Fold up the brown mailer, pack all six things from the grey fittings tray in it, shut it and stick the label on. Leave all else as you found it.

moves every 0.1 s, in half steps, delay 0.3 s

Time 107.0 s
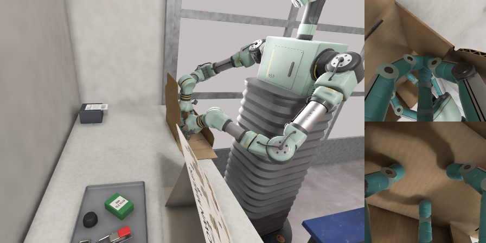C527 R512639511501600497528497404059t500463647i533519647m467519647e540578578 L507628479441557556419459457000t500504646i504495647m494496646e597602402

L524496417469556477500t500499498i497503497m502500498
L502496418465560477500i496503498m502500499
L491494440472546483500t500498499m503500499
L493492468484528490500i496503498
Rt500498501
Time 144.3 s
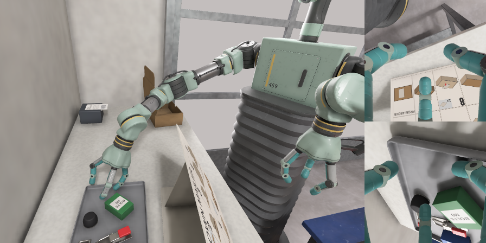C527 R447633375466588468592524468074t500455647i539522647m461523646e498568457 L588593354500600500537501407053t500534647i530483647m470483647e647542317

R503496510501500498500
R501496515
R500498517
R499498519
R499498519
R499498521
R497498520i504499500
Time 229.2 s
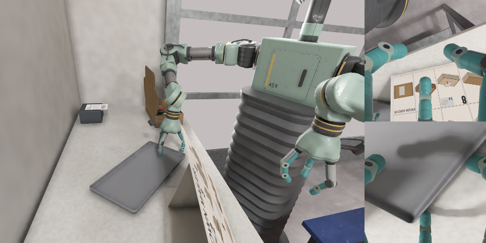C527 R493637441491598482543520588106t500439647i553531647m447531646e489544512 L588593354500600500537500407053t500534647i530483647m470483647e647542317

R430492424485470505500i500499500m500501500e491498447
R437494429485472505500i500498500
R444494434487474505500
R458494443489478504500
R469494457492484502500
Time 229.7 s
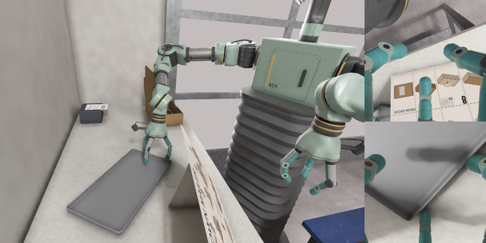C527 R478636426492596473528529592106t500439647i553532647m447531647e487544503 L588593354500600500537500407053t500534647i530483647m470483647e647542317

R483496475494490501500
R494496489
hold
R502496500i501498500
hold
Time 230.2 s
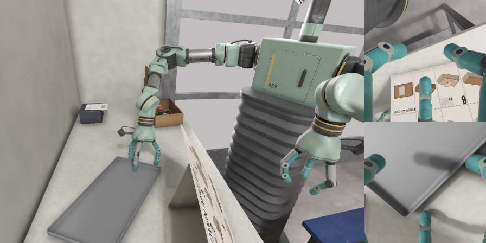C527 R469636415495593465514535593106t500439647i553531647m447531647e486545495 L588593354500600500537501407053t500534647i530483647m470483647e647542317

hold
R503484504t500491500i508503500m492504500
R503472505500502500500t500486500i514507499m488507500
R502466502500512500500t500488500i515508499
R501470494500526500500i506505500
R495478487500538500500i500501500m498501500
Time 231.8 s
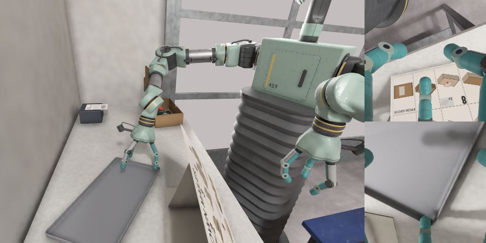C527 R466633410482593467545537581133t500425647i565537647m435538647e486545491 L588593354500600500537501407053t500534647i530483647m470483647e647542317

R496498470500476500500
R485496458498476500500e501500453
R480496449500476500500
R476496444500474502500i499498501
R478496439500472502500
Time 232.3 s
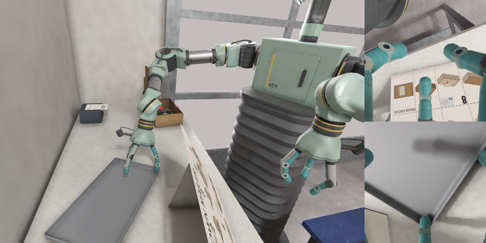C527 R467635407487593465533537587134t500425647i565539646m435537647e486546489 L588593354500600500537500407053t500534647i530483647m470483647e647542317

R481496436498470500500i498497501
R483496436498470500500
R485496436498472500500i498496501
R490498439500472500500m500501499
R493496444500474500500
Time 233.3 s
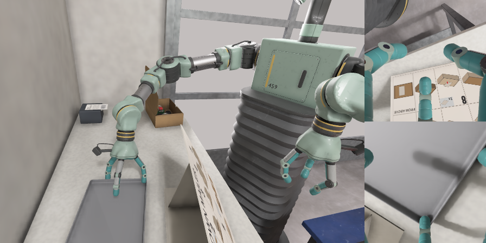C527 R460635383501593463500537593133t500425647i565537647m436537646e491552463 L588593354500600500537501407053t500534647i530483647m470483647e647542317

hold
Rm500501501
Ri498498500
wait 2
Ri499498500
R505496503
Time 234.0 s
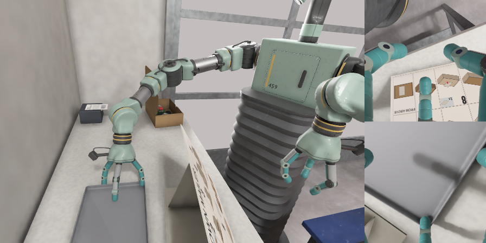C527 R459635379502593463494537593133t500425647i564537647m435538647e493554457 L588593354500600500537501407053t500534647i530483647m470483647e647542317

R505496505
hold
Ri499499501
hold
Rm500501499
Ri499499501
R500494502500502500500
R495488503500510500500
R492472502500514500500
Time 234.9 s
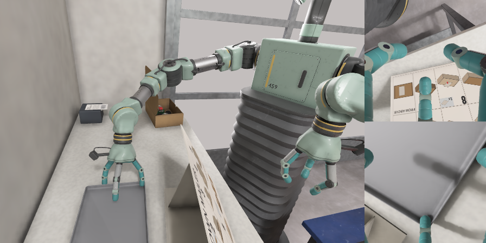C527 R460635379502593463494537593132t500425647i564537647m436537647e493553458 L588593354500600500537501407053t500534647i530483647m470483647e647542317

R495452503500512500500i500500499
R508436519502514498500t500508500i494497499m507495500
R530432549503524493500t500505500i499500500m503498501
R551436582504534491500t500501500i499500500m501498500
R568448607506540489500t500501500i496498500m504497500
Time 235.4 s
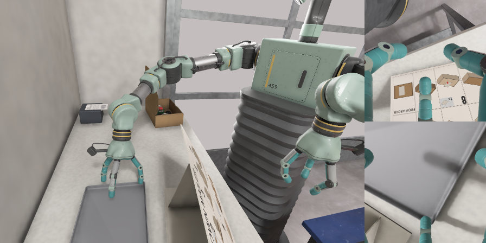C527 R458630379500593463500537593132t500426647i563536647m436538646e492551459 L588593354500600500537501407053t500534647i530483647m470483647e647542317

R578462623508544488500i497498500m504498500
R583472630507546486500t500503500i497498500m504498500
R584478636507546486500t500503500i497498500m503498500
R585482638507546486500t500503500
R585486640507546486500t500503500e508484619
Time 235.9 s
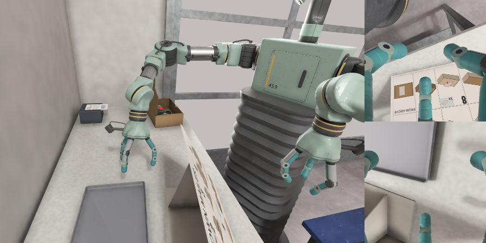C527 R469620397496594466525534591119t500432647i558533647m442533647e486538478 L588593354500600500537501407053t500534647i530483647m470483647e647542317

R584488644507546486500t500501500i498499500m503498500e515488617 Le496496501
R585488646507546486500t500506501i490495501m510494501e523490622
R581490651507546486500t500499500i499500500m501499500
R579490651507546486500t500501500m497502500
R576490656509546486500t500499499i505503499
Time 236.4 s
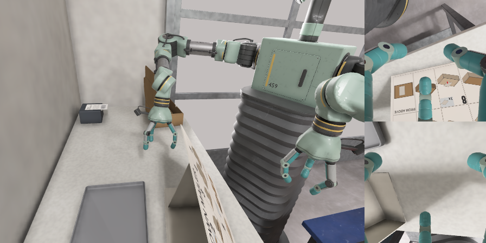C527 R486617425495596472556526579111t500435647i555531647m446531647e487532504 L588593354500600500537501407053t500534647i530483647m470483647e647542317

R572492657509546486500
R567492660507546486500
R559494663508546488500
R550494667508546488500
R540494669508546488500e656528646
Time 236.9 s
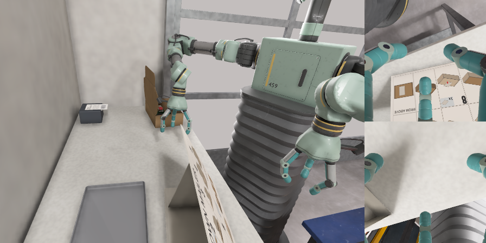C527 R502615456496597478580517557111t500437647i555532647m445532647e497534532 L588593354500600500537501407053t500534647i530483647m470483647e647542317

R528494670507546486500e672530633
R516494668507546486500
R499494667507546486500
R482494665510546488500
R465494660510546488500e599492537
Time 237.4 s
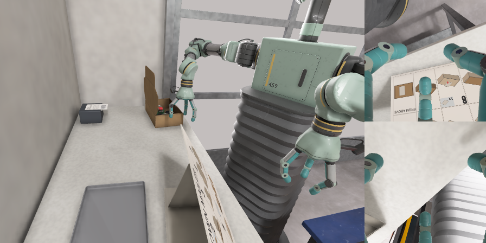C527 R510614491498599483596507529111t500437647i555532647m445532647e526539564 L588593354500600500537501407053t500534647i530483647m470483647e647542317

R449494653508544488500
R437496643506538491500
R427496635505530493500e511486504
R421496624e487490496
R419498614e474494493
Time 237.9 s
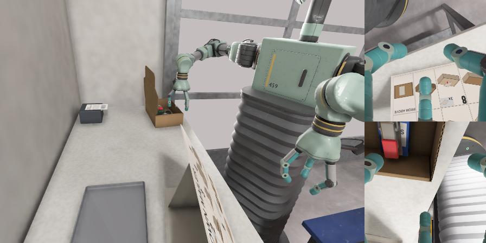C527 R505614523502599488600497497111t500437647i555532647m445532647e553539576 L588593354500600500537501407053t500534647i530483647m470483647e647542317

R419500604e459494488
R421500595e452494485
R423500585502500502500e443498481
R428502576e443502479
R434506566e444502477
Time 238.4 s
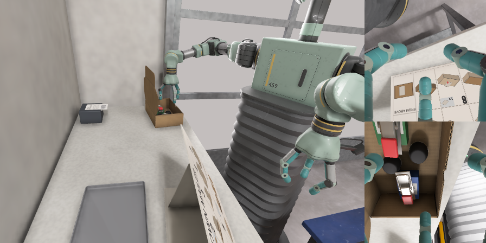C527 R489614548504599489599494487111t500437647i555532647m445532647e552537576 L588593354500600500537500407053t500534647i530483647m470483647e647542317

R444508556e444508477
R454512546
R468514533
R482510520
hold
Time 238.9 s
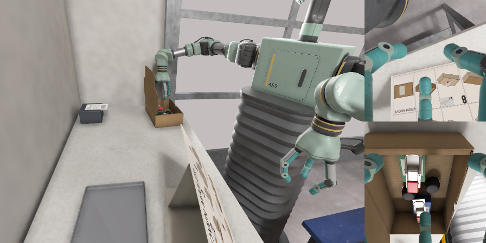C527 R474616563504599490599494487111t500437647i555532647m445532647e541537572 L587593354500600500537500407053t500534647i530483647m470483647e647542317

hold
hold
hold
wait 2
R502498498
hold
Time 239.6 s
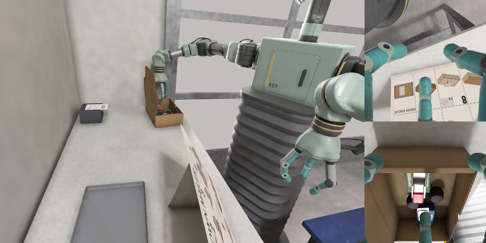C527 R471618566504599490599495487111t500437647i555532647m445532647e536538570 L588593354500600500537500407053t500534647i530483647m470483647e647542317

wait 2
R499514496
R496532493
R498544490
R502540489
R507528486
R511514482
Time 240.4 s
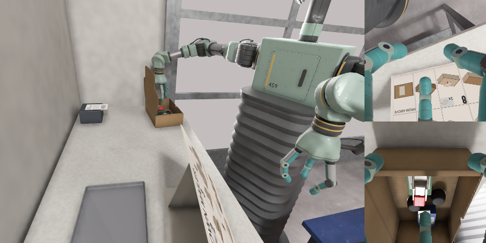C527 R470621565504599490599495487111t500437647i555532647m445532647e535538569 L588593354500600500537500407053t500534647i530483647m470483647e647542317

R513504475
R516498468
R519496451i499500500
R524496436e507506505
R530496416
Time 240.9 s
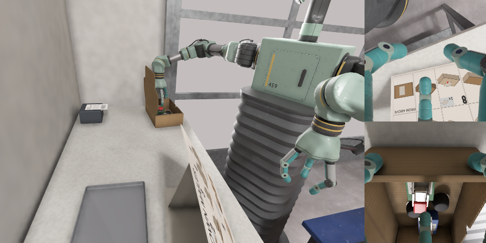C527 R471626562504599490599495487112t500436646i556532646m445532647e534540569 L588593354500600500537500407053t500534647i530483647m470483647e647542317

R536496403
R539496392i497501500
R541496390e495502497
R538496386500496498500i497501501e482504489
R534496387500492500500t500501500i497501501
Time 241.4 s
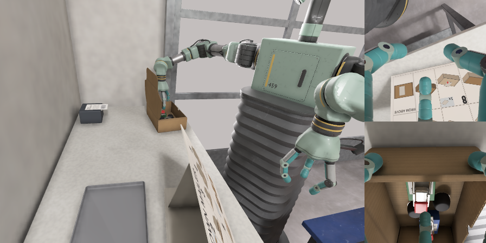C527 R476626547504599491599495487112t500436646i557531646m445532647e536540570 L588593354500600500537500407053t500534647i530483647m470483647e647542317

R532496385500488500500i497501501
R532496387498486500500
R536496387498486498500i497501500
R539496388498486498500
R541496390500486500500t500502501
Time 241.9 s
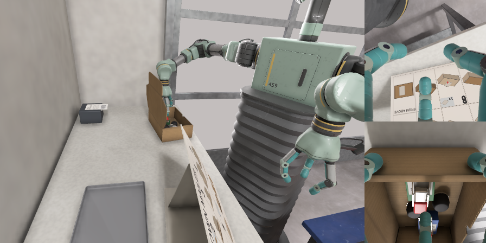C527 R482626524504600491599495491112t500436646i555532647m445532647e533540568 L588593354500600500537500407053t500534647i530483647m470483647e647542317

R543496391500486500500
R544496395500486500500
R543496400498486500500
R541498412498486500500t500501500i499500500
R536498423498488500500
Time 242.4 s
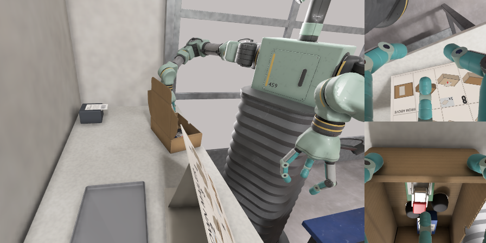C527 R489626502505600492600495501111t500436647i554532647m445532647e522538562 L588593354500600500537500407053t500534647i530483647m470483647e647542317

R529498443
R522496459500494498500
R514496477i500499500
Rt500502500
Rt500502499
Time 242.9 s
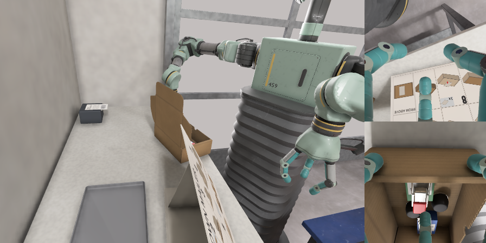C527 R496626486506599492600495508111t500436647i554532647m445532647e511537552 L588593354500600500537500407053t500534647i530483647m470483647e647542317

hold
hold
R501472506
R499446515t500506501m503498500
R496422521t500513501i500501500m510494500
R496414529i501500500
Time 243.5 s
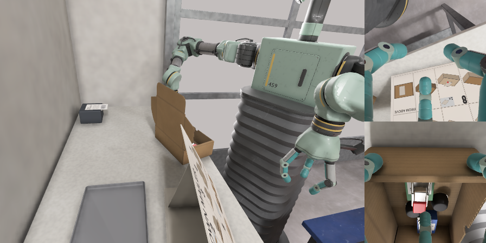C527 R497626484507599492599494509111t500436646i555531647m445532647e509537550 L587593354500600500537500407053t500534647i530483647m470483647e647542317

R494416542m510494500
R491424555t500503500m510494500
R489442559t500502500m510494500
R489458557t500504500m504498500e544510534
R494476540t500505500m504498500e529510523
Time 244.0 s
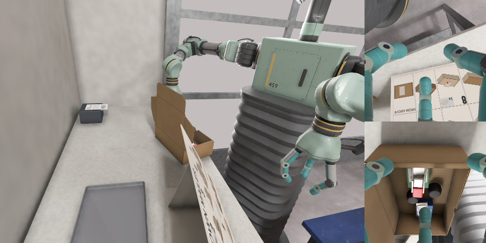C527 R495611489506599491599494510095t500449647i555531647m455526647e516536557 L588593354500600500537500407053t500534647i530483647m470483647e647542317

hold
Rt500505500
R502496502t500505500
R502496500t500505499i492496500m507496498
Rt500502500i497499500m501500500
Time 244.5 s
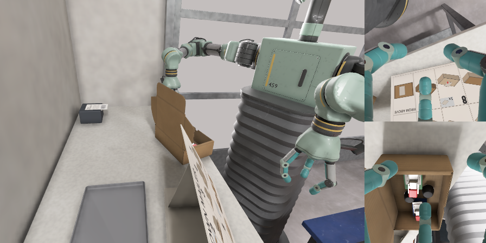C527 R494605498507599491599494510085t500454647i555531647m463521647e525538564 L588593354500600500537500407053t500534647i530483647m470483647e647542317

Ri491495500 B498498502
Ri490494500 B492489509
Ri490494500m498501500 B483476519
Ri490494500 B475465528
Rt500504499i497498500m504497499 B472460531
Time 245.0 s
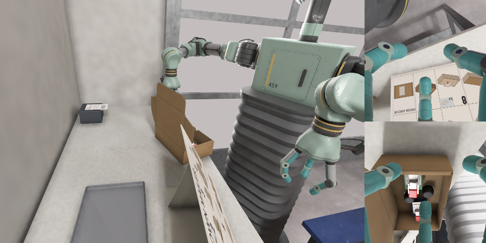C527 R493605498507599492599494510076t500459647i549528647m466520647e525538564 L588593354500600501537501407053t500534647i530483647m470483647e647542317

Rt500500499i499499500m499500500 B473461529
Rt500499500i497498500m499500500 B479470523
B488484513
hold
R508492479502500502500
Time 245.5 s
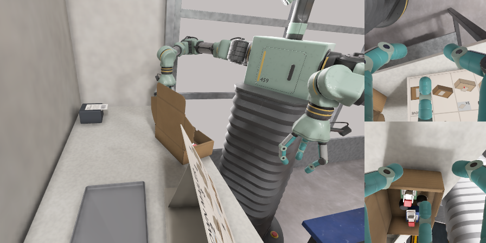C527 R487605510507599492598494520067t500460646i539522647m466520646e513538575 L595592376499600500546500411053t500534647i530483647m470483647e656542340

hold
hold
hold
hold
hold
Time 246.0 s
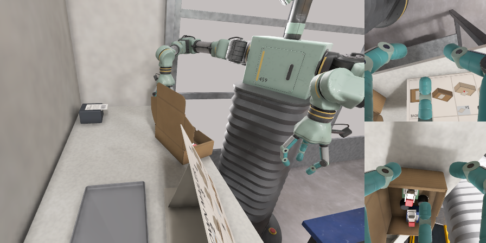C527 R486604506507600493598495521067t500458647i536521647m464520646e508538577 L596594374500600501548501412053t500534647i530483647m470483647e660542346

hold
hold
hold
hold
hold
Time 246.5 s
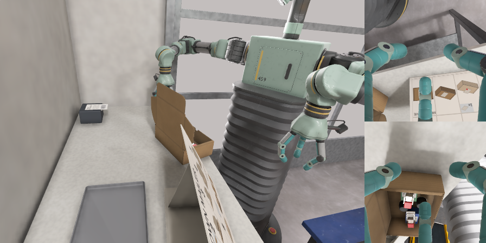C527 R485605509507599492598494521067t500458647i536521647m464520646e509538577 L595593377500600500547500412053t500534647i530483647m470483647e659542346

R483482517484478497500t500502500i498499500m501500500 L469494517495526516500t500498500i498501500m502501500
R464464525470456497500t500505500i495498500m504498500 L436494525489550533500t500495498i494503498m506503498
R443448513457438494500t500505500 L407492536486570545500t500499500i498501500m502501500
R433440488453432494500t500505500i495497500m504498500 L395490539484578551500t500499500
R430440458451430494500t500505500i495497500m504498500 L389490541484580553500
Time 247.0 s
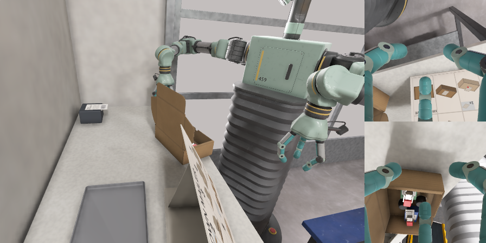C527 R484604509509599489596495527066t500459647i536520647m465520646e510538578 L593593377496600500542501409051t500533647i529484647m471483647e658542346

R434442435451430494500t500505500m504498500 L387490542484580553500
R441446421449430494500t500501500i499499500m501500500 L385488544484580553500
R451450414449430494500t500505499i494496498m506497499 L385488544482580554500
R461456413449430494500t500501500i499499500m502499500 L384488548484580553500
R473462416452432496500t500505499i494497498m505497499 L384488548485580555500e463548513
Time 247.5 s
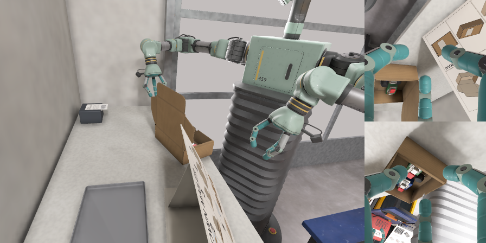C527 R471593504525591465573506568051t500467647i529517647m470517646e508537576 L570591386461592501488497401047t500531646i527484647m473484647e652547346

R490470425460444497500t500499500i502501500m500500501 L386486550485580555500e459544513
R503478438470458499500 L390488547485578555500e457540514
R509488461482476498500i503502501 L396488547485578555500
Rm499500500 L402488546484578553500
L413488543484576553500
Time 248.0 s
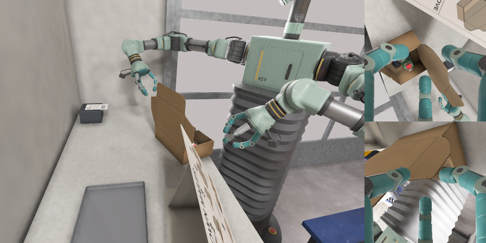C527 R465585486547576454537530588044t500470646i525515646m474515646e493533559 L545589396436574523442473423047t500531646i527484647m473484647e644556348

L423490539486572549500e435518517
L437492533489556541500e439512517
L450492530492536527500e443508517
L468494523495518514500e459506513
hold
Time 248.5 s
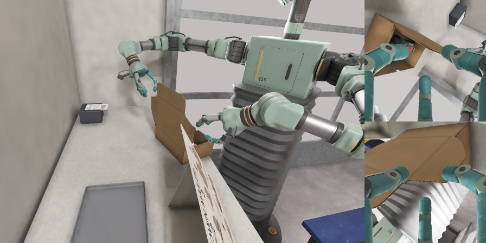C527 R465584483551572454531535589047t500469646i528516646m473516647e490533555 L526586407434554552426443464047t500531646i527484647m473484647e633562352

L497496506
hold
R504496500
hold
R506500498500500502500 L498500502500500502500
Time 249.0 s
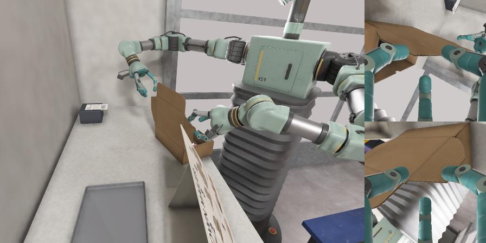C527 R465584483551573454531535588047t500469646i528516647m473516647e490533555 L520586410436550559427436475047t500531646i527484647m473484647e625563354

R513508493498500504500 L486506505498500504500
R521518488497500506500 L473512512499500506500
R527526484 L470518521
R529530482498500504500 L472520528
R528530480 L479520532
R527526482504504500500 L484518529500496494500
